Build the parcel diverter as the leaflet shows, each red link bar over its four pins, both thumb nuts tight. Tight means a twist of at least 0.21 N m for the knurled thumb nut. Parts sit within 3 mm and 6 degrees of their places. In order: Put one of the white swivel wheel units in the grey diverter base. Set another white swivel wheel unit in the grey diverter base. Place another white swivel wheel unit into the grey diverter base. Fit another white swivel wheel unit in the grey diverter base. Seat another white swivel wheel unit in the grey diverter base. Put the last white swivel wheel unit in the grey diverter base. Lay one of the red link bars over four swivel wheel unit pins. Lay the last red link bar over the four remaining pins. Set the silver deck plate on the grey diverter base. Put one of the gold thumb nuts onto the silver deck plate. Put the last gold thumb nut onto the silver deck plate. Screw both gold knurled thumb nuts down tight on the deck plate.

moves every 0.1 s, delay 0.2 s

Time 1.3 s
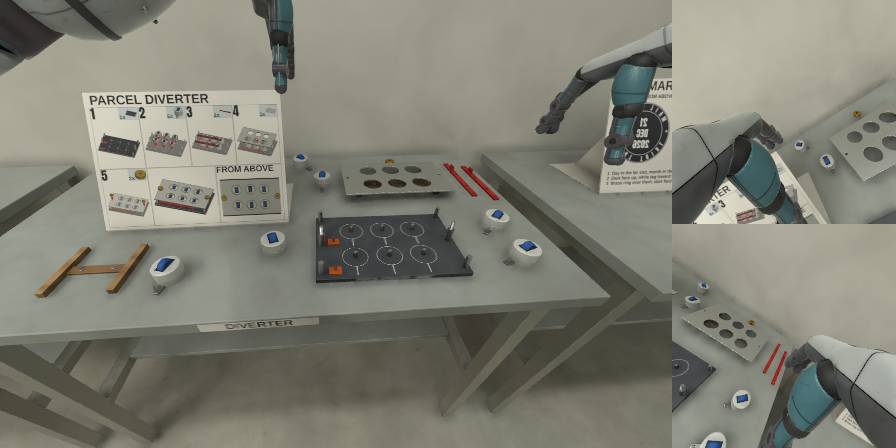C539 R606539362499600500491500600119t521486652i530630654m506630655e665494236 L475520391500600500509500400119t522514652i530370654m506370654e391515307 E495539

hold
R500498500 L500498500
R500495500e500494499 L500494499e504504503
R500489499e499488498 L500489499e506505504
R500484499e499482498 L501485499e507500504
R500481499e498478498 L500482499e507494502
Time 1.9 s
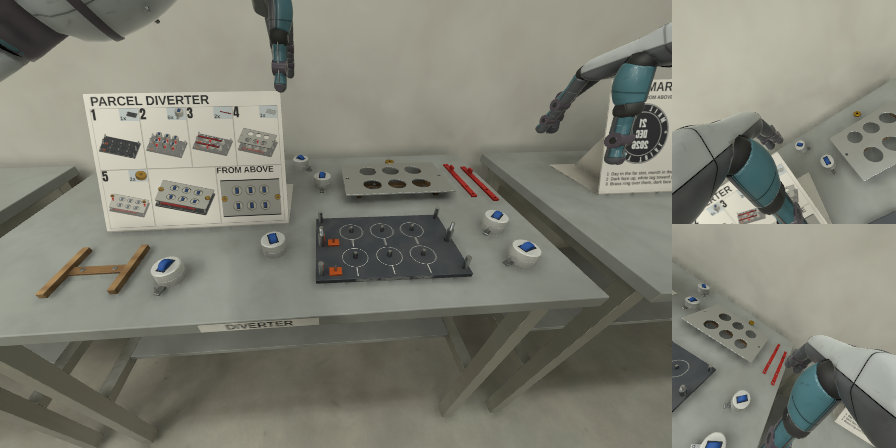C539 R606539362499600500491500600119t521486652i530630654m506630655e665494236 L475520391500600500509500400119t522514652i530370654m506370654e391517308 E495539

R500477500e498474497 L500476500e508490502
R500474500501500500500e497473497 L500474500e509488502
R500474500e497473497 L500474500501500500500e508487502
R500477500e498475498 L500477500e506487501
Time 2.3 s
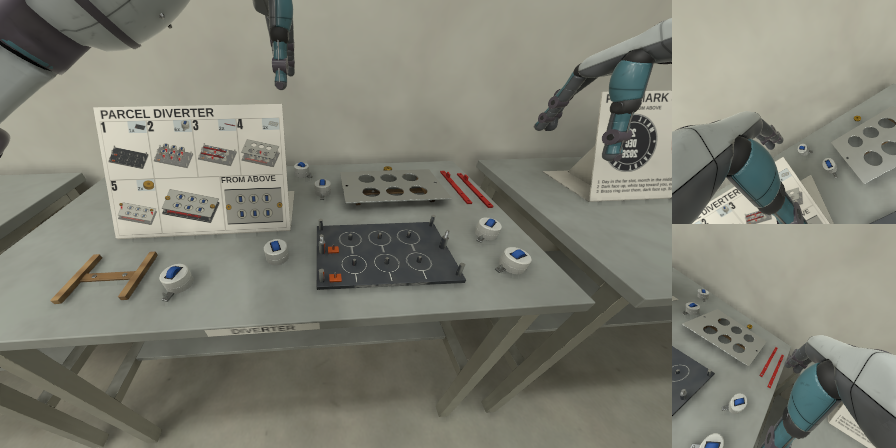C539 R606538364500600500491500600119t521486652i530630654m506630655e664493237 L474519393500600500509500400119t522514652i530370654m506370654e394523311 E495539

R500478500e498475499 L500478500e506485500
R500477500e498475499 L500477500e506482500
R500477500e498475499 L500477500e506483500
R500477500e498475499 L500477500e506483500
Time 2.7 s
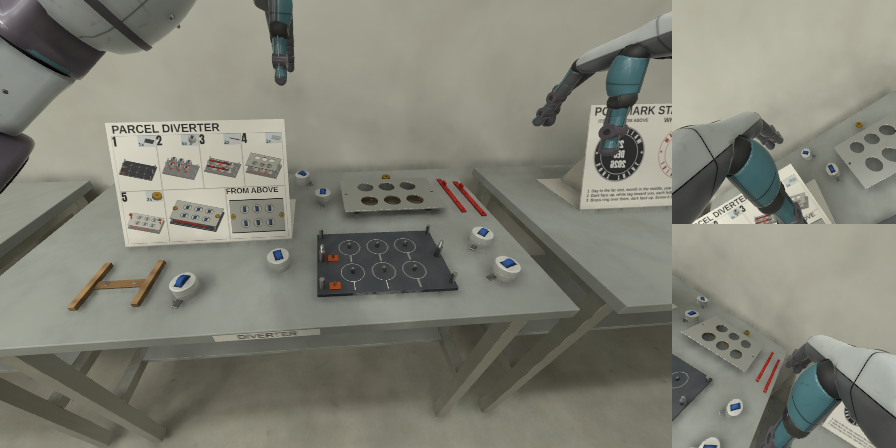C539 R606536366500600501491499600119t521486652i530630654m506630655e663491239 L474517395500600501509501400119t522514652i530370654m506370654e397526313 E495539

R500476500e498474498 L500476500e506481500
R500478500e498475498 L500478500e505482499
R500478500e498476498 L500479499e505482499
R500480500e498477498 L500480499e504483499
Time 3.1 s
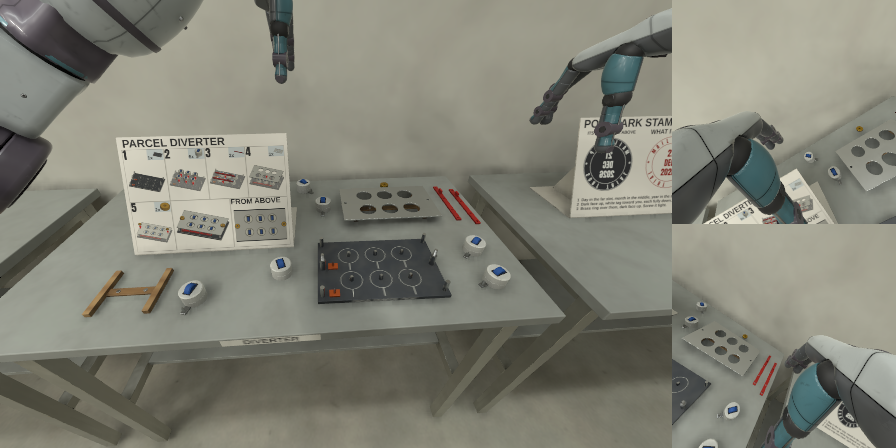C539 R605536368500600501491499600119t521486652i530630654m506630655e662490240 L474517398500600501509501400119t522514652i530370654m506370654e399528315 E495539

R500479500e499477498 L500479500e505483499
R500478500e499475498 L500477500e505481499
R500476500e498473497 L501475500e505479498
R500477499e498474497 L500476499e505480498
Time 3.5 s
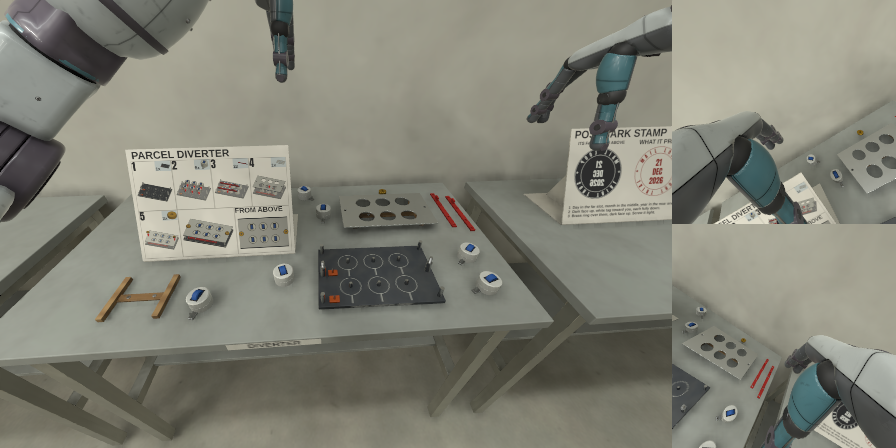C539 R605536370499600501491499600119t521486652i530630654m506630655e661489242 L474517400500600501509501400119t522514652i530370654m506370654e401530317 E495539

R500478499e498474497 L500478499e505481497
R500477500501500500500e498473497 L500477500501500500500e505480496
R500477500e498471497 L501477500e505479496
R500477499e497470497 L500477499e505479495
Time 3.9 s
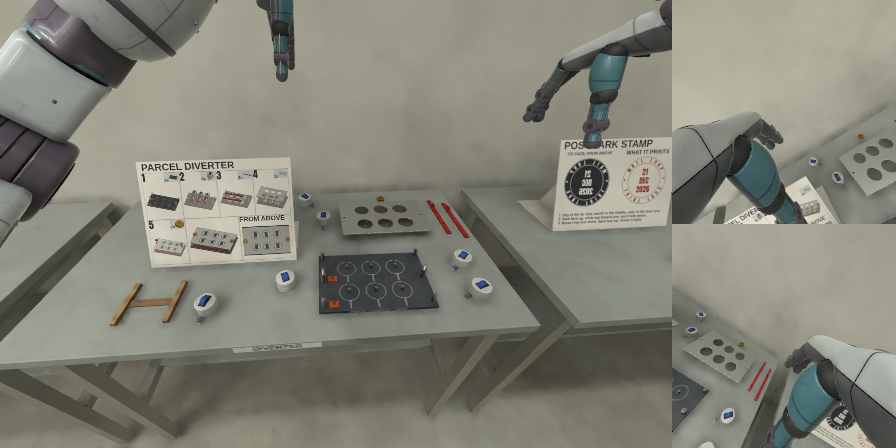C539 R605537373500600501491499600119t521486652i530630654m506630655e660488245 L473517403500600501509501400119t522514652i530370654m506370654e402532320 E495539

R500477499e496470497 L500477499e505479494
R500479500e496471498 L499479500e506480494
R500479500e496470498 L500479500e507480494
R500479500e495469498 L500480501e509481493
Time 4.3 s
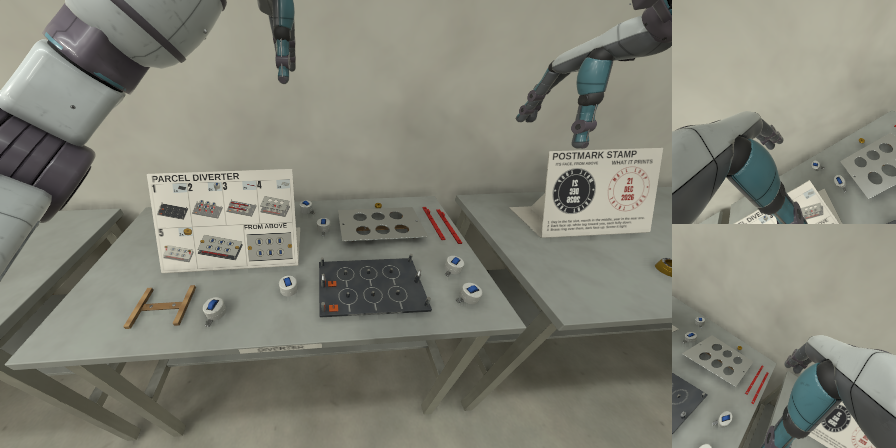C539 R604538378500600501491498600119t521486652i530630654m506630655e658487248 L473519408500600501509501400119t522514652i530370654m506370654e404534323 E495539

R500482500500500500500e495469498 L500483501e509482492
R500488501e494470500 L500489501e508485490
R500494502499500500500e495477501 L500495502499500500500e508491492
R500499502e496488502 L500502503e508500497
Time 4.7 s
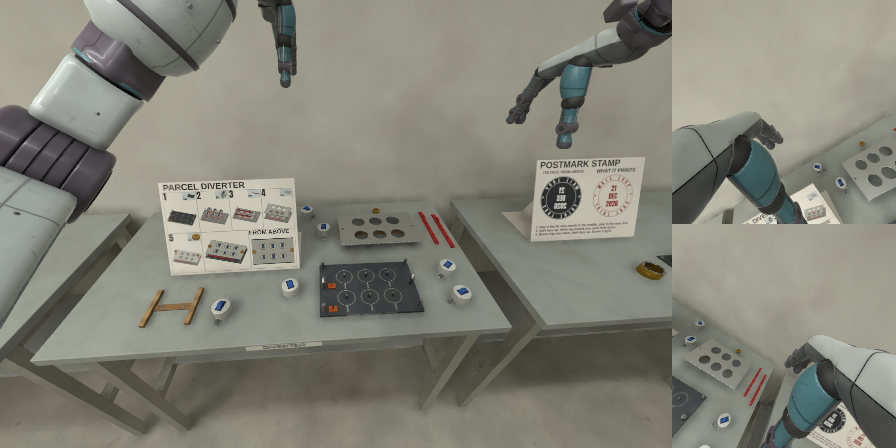C539 R604542385500600501491499600119t521486652i530630654m506630655e655486255 L472523415500600501509501400119t522514652i530370654m506370654e407538327 E495539

R500505502 L500507503e506507502
L500503502
hold
hold
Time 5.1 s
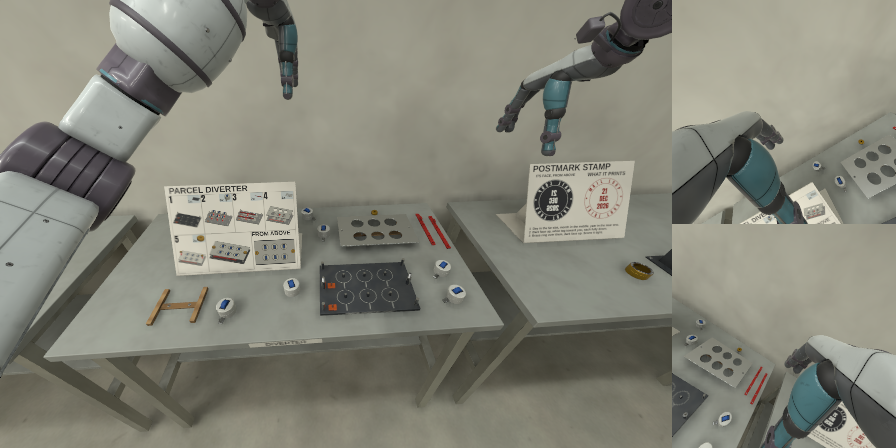C539 R603547390500600500491500600119t521486652i530630654m506630655e653484260 L472529420500600499509499400119t522514652i530370654m506370654e409542329 E495539

hold
L501498491
L502499484
L502499476e483495494
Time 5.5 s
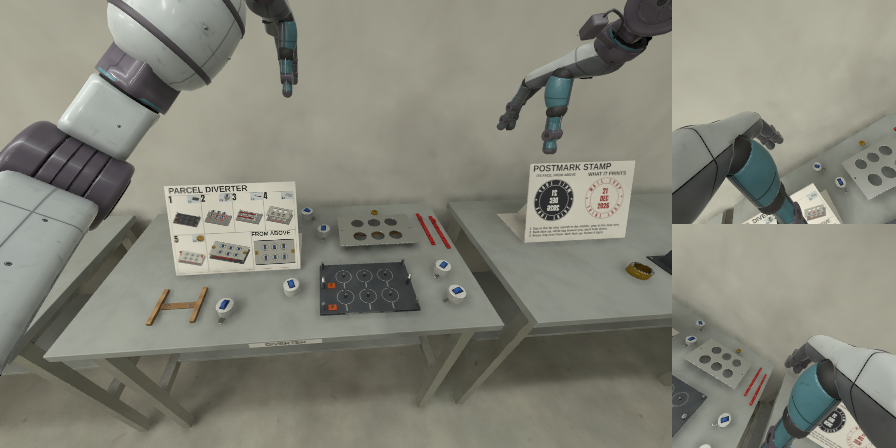C539 R603546390500600500491500600119t521486652i530630654m506630655e653484260 L472528419500600500509500400119t522514652i530370654m506370654e409542329 E495539

L502499472e476486490
L500497475e478484490
L501497481499500500500e486489493
L501500490
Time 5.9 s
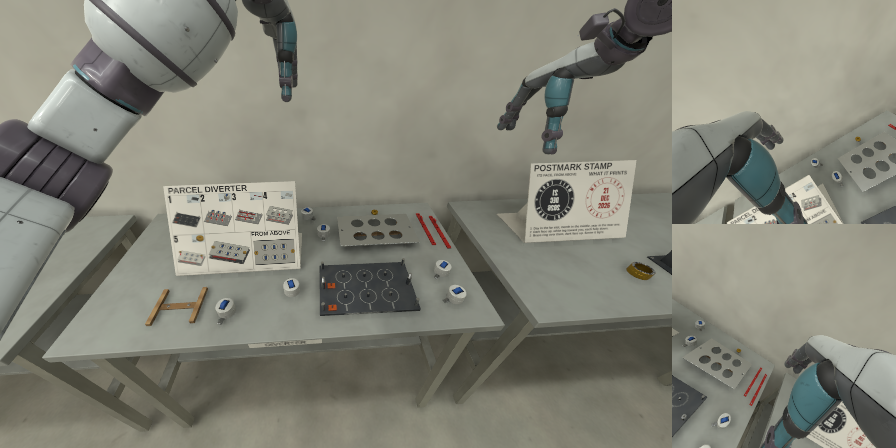C539 R603546390499600500491500600119t521486652i530630654m506630655e653484259 L473528409500600501509501400119t522514652i530370654m506370654e403541326 E495539

hold
hold
hold
hold
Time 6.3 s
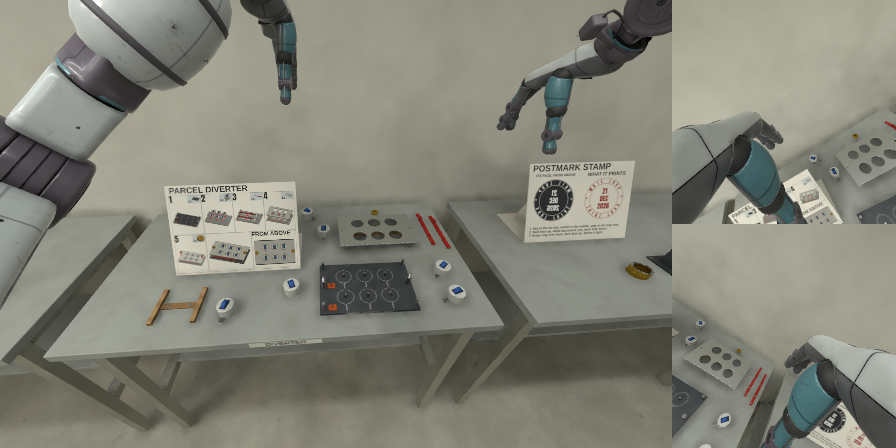C539 R603546390500600500491500600119t521486652i530630654m506630655e653484259 L473528406500600500509500400119t522514652i530370654m506370654e399538324 E495539

hold
L499497498
L500497499
L500498500
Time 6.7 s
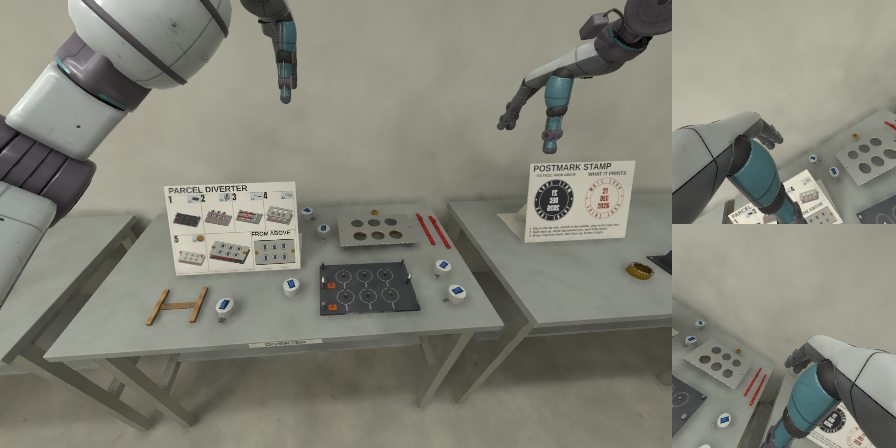C539 R603546390500600500491500600119t521486652i530630654m506630655e653484259 L473528406500600500509500400119t522514652i530370654m506370654e399538325 E495539

hold
hold
hold
B501500500
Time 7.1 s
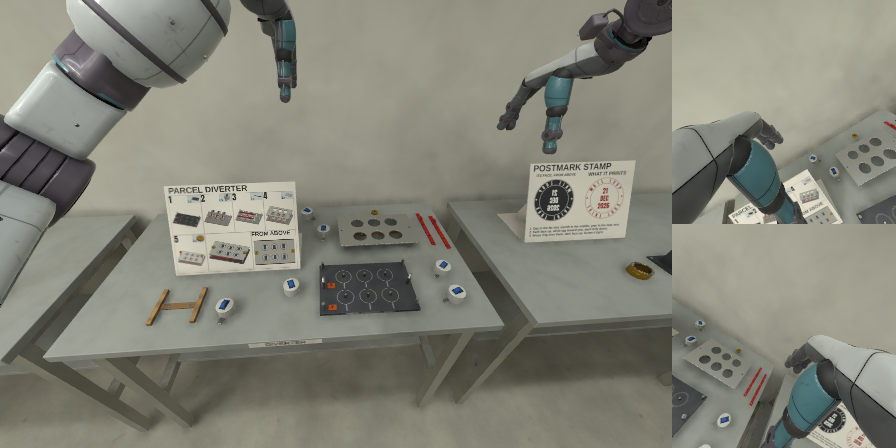C539 R603546390500600500491500600119t521486652i530630654m506630655e653484259 L473527406500600500509500400119t522514652i530370654m506370654e399538324 E495539

B509500500
B522499499
B537498498
B550498498
B559498498
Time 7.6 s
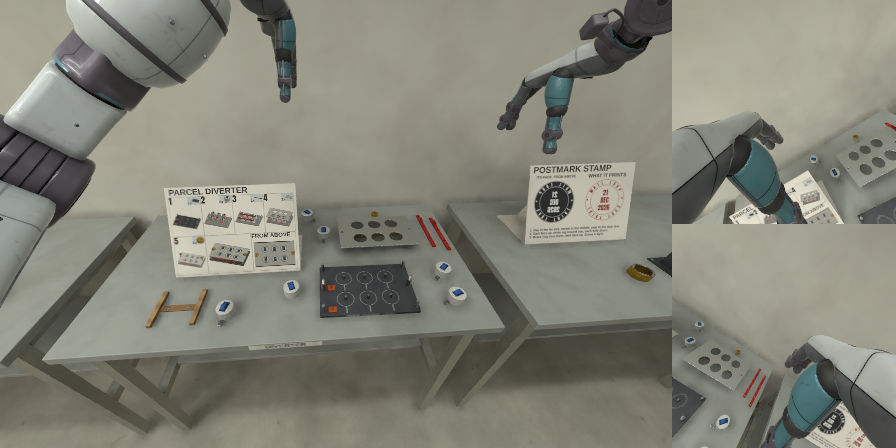C538 R603545390500600501491499600119t521486652i530630654m506630655e653484262 L473526406500600500509500400119t522514652i530370654m506370654e399538327 E495539

B563498498
B563498498
B558498498
B550498498
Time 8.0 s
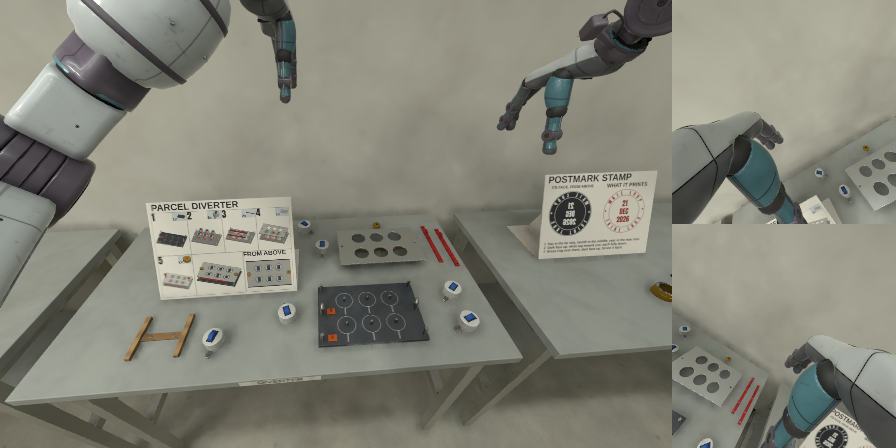C539 R603547390500600500491500600119t521486652i530630654m506630655e653484258 L473528406500600499509499400119t522514652i530370654m506370654e399538324 E495539

B538498499
B524499499
B510500500
hold
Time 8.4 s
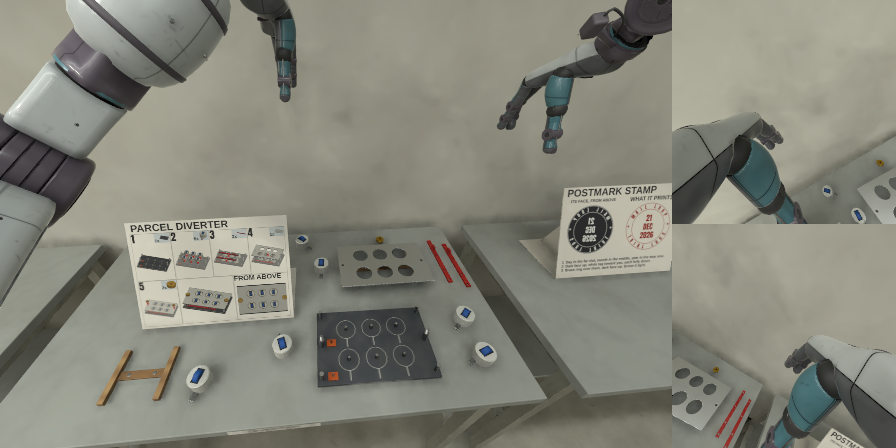C539 R603546390500600500491500600119t521486652i530630654m506630655e653484258 L473527406500600499509499400119t522514652i530370654m506370654e399537323 E495539

hold
hold
hold
hold
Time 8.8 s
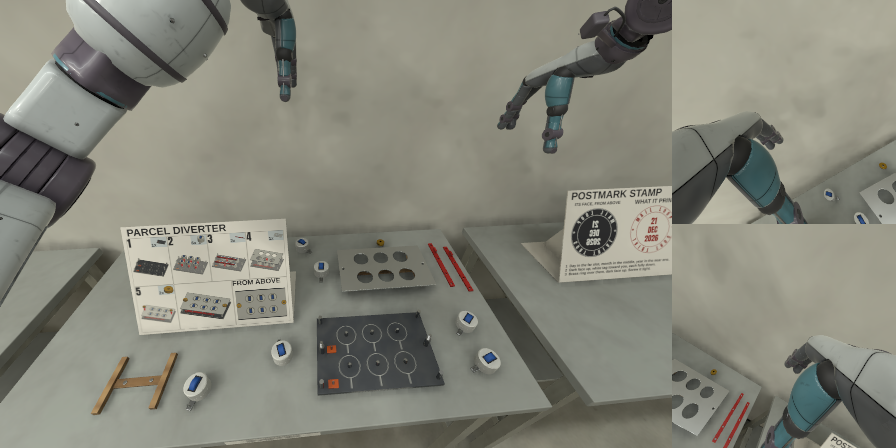C539 R603546390500600500491500600119t521486652i530630654m506630655e653484260 L473527406500600500509500400119t522514652i530370654m506370654e399537325 E495539

hold
hold
hold
hold
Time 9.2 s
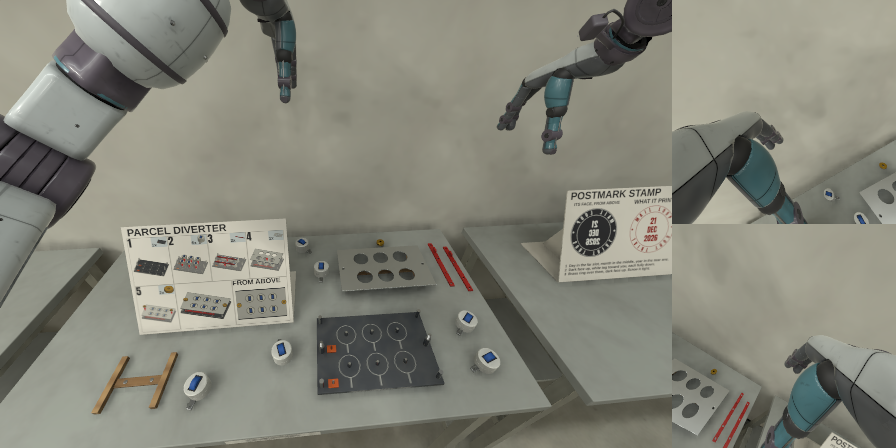C539 R603547390500600500491500600119t521486652i530630654m506630655e653484259 L473528406500600499509499400119t522514652i530370654m506370654e399538324 E495539

hold
E506509
E518527
R500500501 E530545
